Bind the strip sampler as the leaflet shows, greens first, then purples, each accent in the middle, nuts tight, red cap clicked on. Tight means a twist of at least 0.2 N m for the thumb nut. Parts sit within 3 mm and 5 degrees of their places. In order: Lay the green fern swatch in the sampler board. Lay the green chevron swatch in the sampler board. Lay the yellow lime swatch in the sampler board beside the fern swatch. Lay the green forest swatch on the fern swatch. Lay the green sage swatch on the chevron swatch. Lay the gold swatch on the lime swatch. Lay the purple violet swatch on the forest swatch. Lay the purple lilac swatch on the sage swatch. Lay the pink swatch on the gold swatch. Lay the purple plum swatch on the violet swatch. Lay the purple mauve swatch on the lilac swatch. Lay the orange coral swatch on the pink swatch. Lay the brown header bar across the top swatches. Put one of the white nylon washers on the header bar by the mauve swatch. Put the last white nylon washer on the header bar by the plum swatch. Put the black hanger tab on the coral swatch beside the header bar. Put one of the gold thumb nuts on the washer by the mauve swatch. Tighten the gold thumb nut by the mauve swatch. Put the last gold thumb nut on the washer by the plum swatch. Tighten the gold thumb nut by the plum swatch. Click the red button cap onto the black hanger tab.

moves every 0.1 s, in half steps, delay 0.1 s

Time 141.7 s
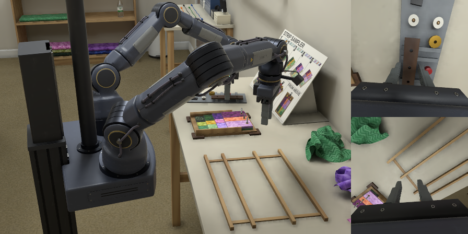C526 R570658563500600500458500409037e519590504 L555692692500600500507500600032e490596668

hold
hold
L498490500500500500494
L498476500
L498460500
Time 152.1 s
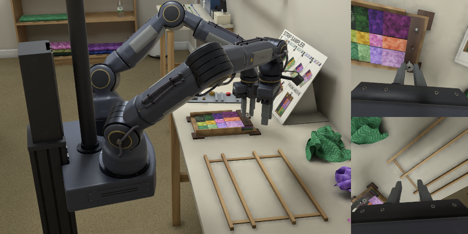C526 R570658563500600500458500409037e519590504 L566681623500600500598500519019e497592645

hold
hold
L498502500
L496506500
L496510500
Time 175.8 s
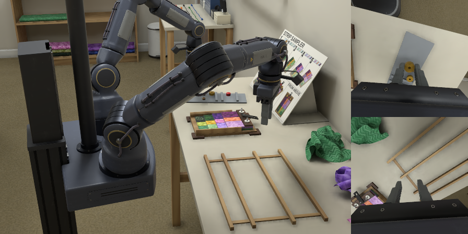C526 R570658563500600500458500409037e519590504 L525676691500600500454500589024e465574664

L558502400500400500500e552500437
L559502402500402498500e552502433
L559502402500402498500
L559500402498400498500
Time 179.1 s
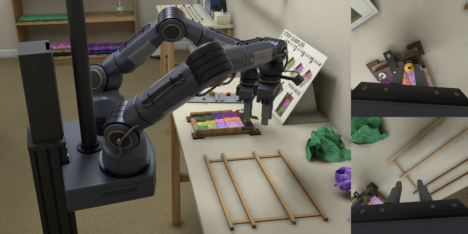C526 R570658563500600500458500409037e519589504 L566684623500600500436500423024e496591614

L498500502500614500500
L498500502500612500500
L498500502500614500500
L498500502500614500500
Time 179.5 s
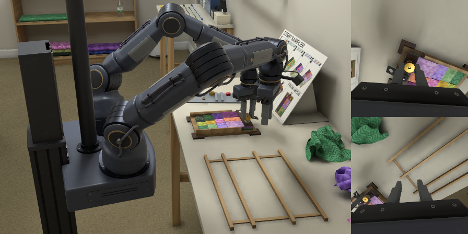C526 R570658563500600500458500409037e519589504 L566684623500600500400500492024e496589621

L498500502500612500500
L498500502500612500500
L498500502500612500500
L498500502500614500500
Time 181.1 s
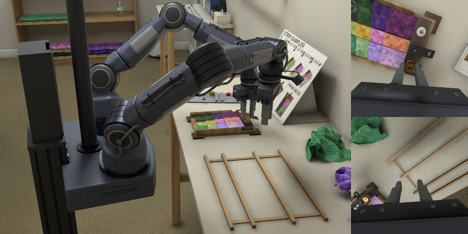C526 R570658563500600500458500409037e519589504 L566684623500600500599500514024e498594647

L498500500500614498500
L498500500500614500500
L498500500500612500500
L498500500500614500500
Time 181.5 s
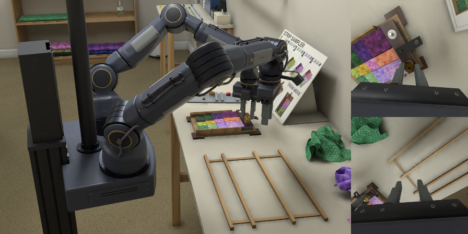C526 R570658563500600500458500409037e519589504 L566684623500600500579500438024e499596652

L498500500500604500500
L498498500500570500500
hold
L498498500500504500500
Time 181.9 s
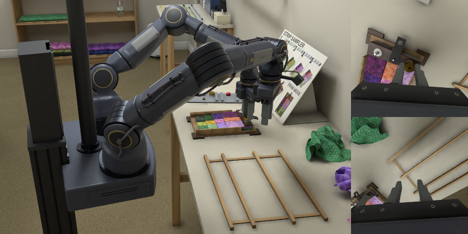C526 R570658563500600500458500409037e519589504 L566684623500600500539500408024e499598655

hold
L498500500500500500514
L498500500500500500508
hold
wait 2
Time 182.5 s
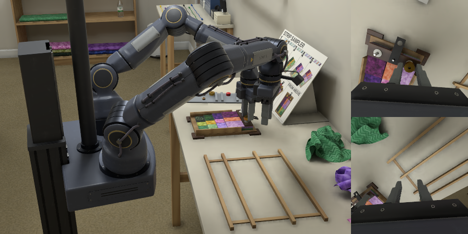C526 R570658563500600500458500409037e519589504 L566684623500600500539500408032e499599655

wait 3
L496498500500492500500
L496498500500456500500
L498498500500418500500
L498498500500396500500
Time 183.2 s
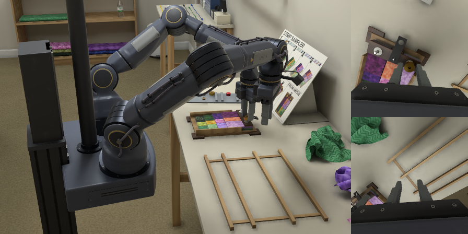C526 R570658563500600500458500409037e519589504 L566684623500600500556500417032e499597653

L498498500500388498500
L498498502500388498500
L498498500500388500500
L498498500500388500500
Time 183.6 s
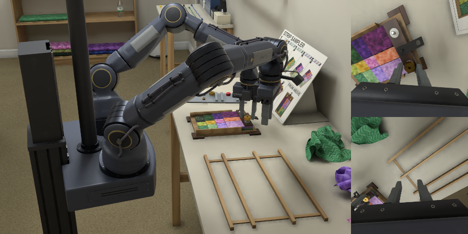C526 R570658563500600500458500409037e519589504 L566684623500600500598500480032e498594649

L498498500500388500500
L498498500500388500500
L498498502500390500500
L498498502500388500500
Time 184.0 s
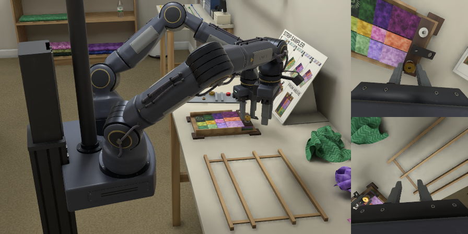C526 R570658563500600500458500409037e519589504 L566684623500600500583500556032e498592643

L498498500500390498500
L498498500500390498500
L496498500500388500500
L496498500498388500500
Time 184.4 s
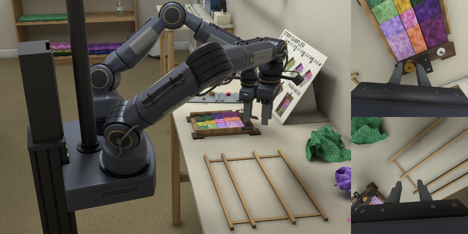C526 R570658563500600500458500409037e519589504 L566684623500600500519499598032e497590637

L498500500498390500500
L498500502500388500500
L498500500500392500500
L498498500500390500500
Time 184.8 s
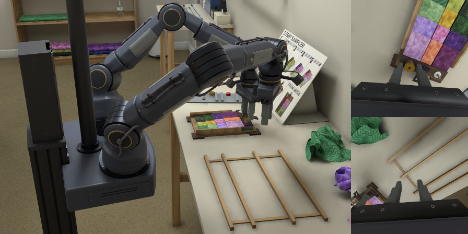C526 R570658563500600500458500409037e519589504 L566684623500600500444500583032e497589630

L496498500500390500500
L498498500500388500500
L498498500500390500500
L498498502500390500500
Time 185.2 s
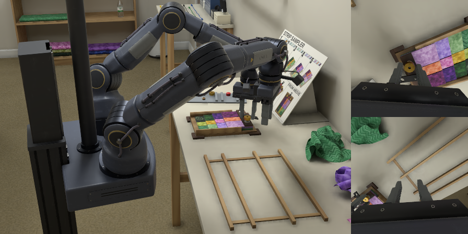C526 R570658563500600500458500409037e519589504 L566684623500600500402500518032e496589624

L496498502500398498500
L498498500500434498500
L498500500500474500500
L498500502
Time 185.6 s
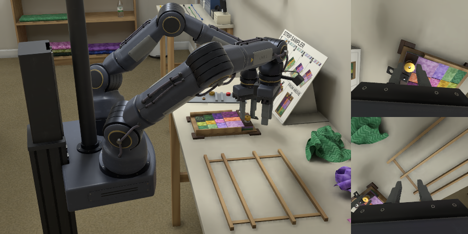C526 R570658563500600500458500409037e519589504 L566684623500600500408500461032e496589619

L496500502500500500487
hold
hold
L498498500
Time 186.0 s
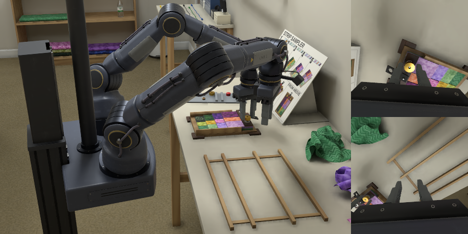C526 R570658563500600500458500409037e519589504 L566684623500600500408500460032e496589619

hold
hold
L498498500500508500500
L498498500500544500500
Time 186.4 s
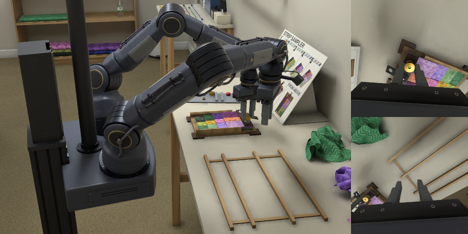C526 R570658563500600500458500409037e519589504 L566684623500600500407500462024e496589619

L498498500500584500500
L498498500500608500500
L498498500500610500500
L498498500500610500500
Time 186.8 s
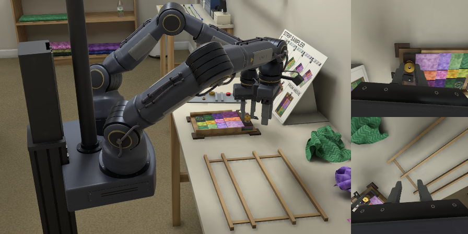C526 R570658563500600500458500409037e519589504 L566684623500600500402500518024e496589625

L498498500500610500500
L498498500500610500500
L498498500500610500500
L498498500500612500500
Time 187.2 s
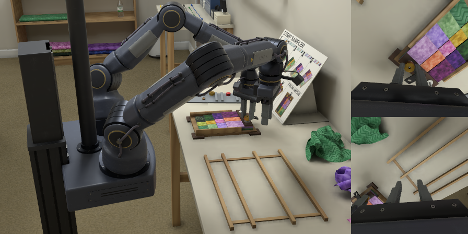C526 R570658563500600500458500409037e519589504 L566684623500600500451500587024e497589632

L498498500500612500500
L498498500500612500500
L498498502500612500500
L498498502500612500500
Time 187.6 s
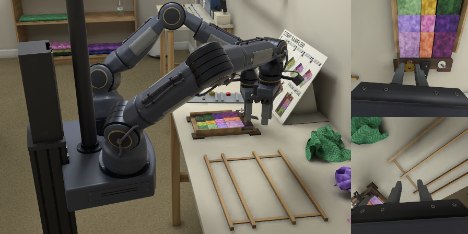C526 R570658563500600500458500409037e519589504 L566684623500600500527500596024e497590639

L498498502500612500500
L498498502500610500500
L498498502500610500500
L498498500500608500500
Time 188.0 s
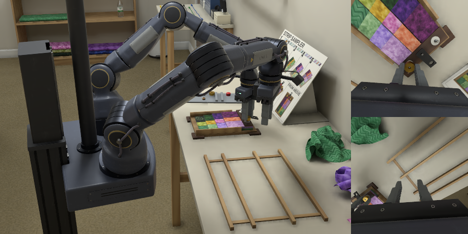C526 R570658563500600500458500409037e519589504 L566684623500600500582500557024e498592645

L498498500500612500500
L498498500500612500500
L498498502500612500500
L498498502500610500500
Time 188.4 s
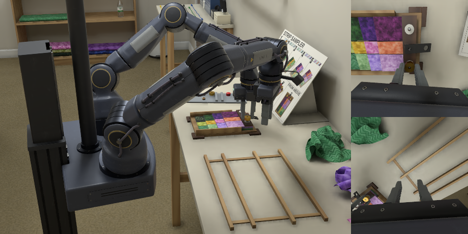C526 R570658563500600500458500409037e519589504 L566684623500600500596500473024e499595650

L498498500500612500500
L498498500500612500500
L498498500500604500500
L498498500500568498500
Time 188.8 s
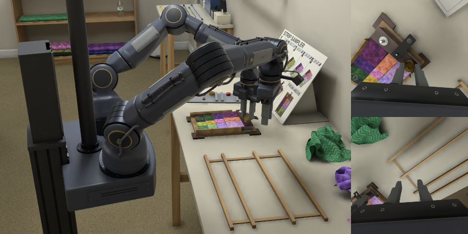C526 R570658563500600500458500409037e519589504 L566684623500600500557500418024e499598655

L498498500500528498500
hold
hold
L498498500500500500515
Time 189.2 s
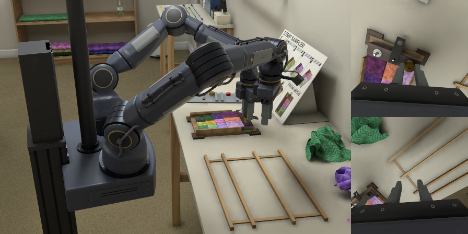C526 R570658563500600500458500409037e519589504 L566684623500600500539500408024e499599655

L498498500500500500508
hold
hold
L498498500500492500500
L498500500500456500500
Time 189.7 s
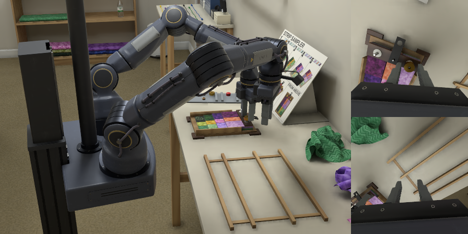C526 R570658563500600500458500409037e519589504 L566684623500600500539500408034e499599655

L498500500500416500500
L498498502500394500500
L498496500500390500500
L498498500500390500500
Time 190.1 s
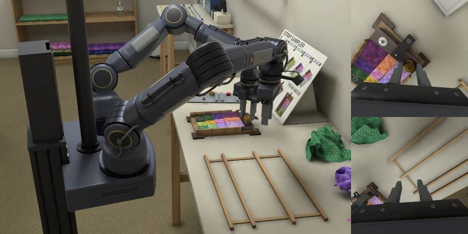C526 R570658563500600500458500409037e519589504 L566684623500600500583500445032e499596651

L498498500500388500500
L498498502500388498500
L498498500500390498500
L496500500500392500500
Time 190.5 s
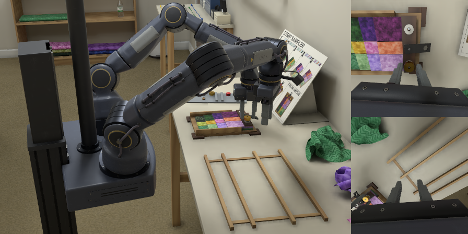C526 R570658563500600500458500409037e519589504 L566684623500600500598500520032e498593646

L496500500500388500500
L498498500500388500500
L498498500500388500500
L498498502500388500500
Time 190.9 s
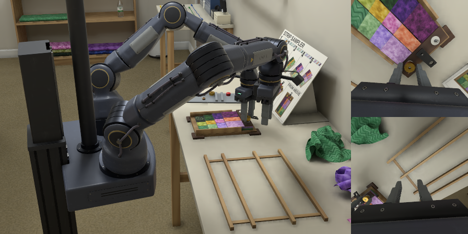C526 R570658563500600500458500409037e519589504 L566684623500600500555500583032e497591640

L498498502500390500500
L498498500500388500500
L498498500500390500500
L496498500500390498500
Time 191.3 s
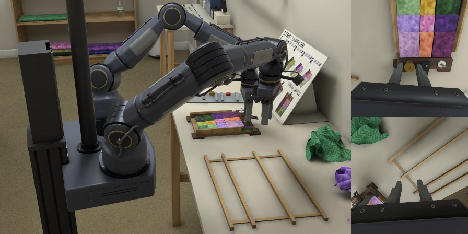C526 R570658563500600500458500409037e519589504 L566684623500600500480500598032e497589634

L496500500500390498500
L496500500498388500500
L498500500498388500500
L498498502500388500500
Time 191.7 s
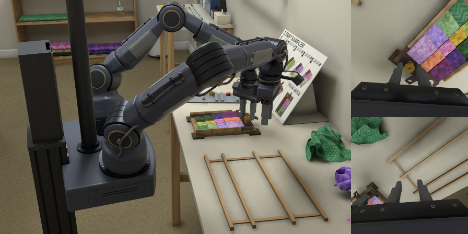C526 R570658563500600500458500409037e519589504 L566684623500600500416500555032e497589627

L498498500500390500500
L498498500500390500500
L498498500500396500500
L498498502500432500500
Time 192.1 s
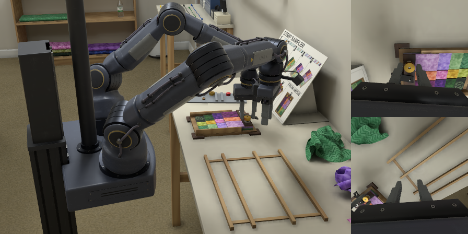C526 R570658563500600500458500409037e519589504 L566684623500600500402500481032e496589621

hold
hold
L496498500500500500487
hold
hold
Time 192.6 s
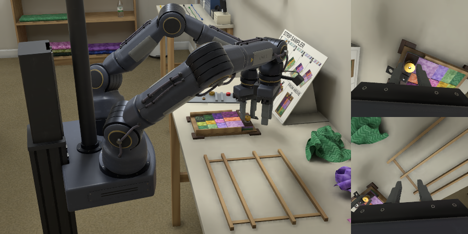C526 R570658563500600500458500409037e519589504 L566684623500600500408500461032e496589620

hold
hold
hold
L498500502500508498500
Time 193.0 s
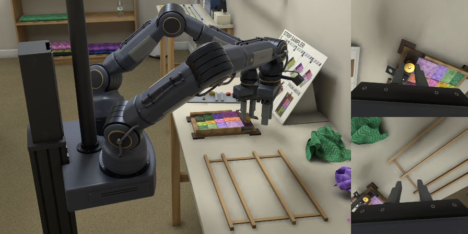C526 R570658563500600500458500409037e519589504 L566684623500600500408500461024e496589620

L498500502500544498500
L498500502500584500500
L498500502500606500500
L498500502500612500500
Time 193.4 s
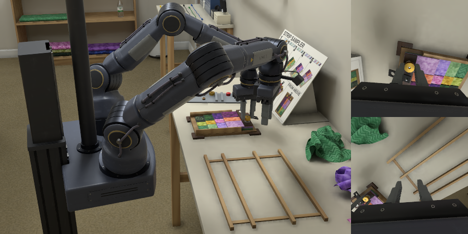C526 R570658563500600500458500409037e519589504 L566684623500600500400500499024e496589624

L498500502500610500500
L498500502500610500500
L498500502500610500500
L498500502500612500500
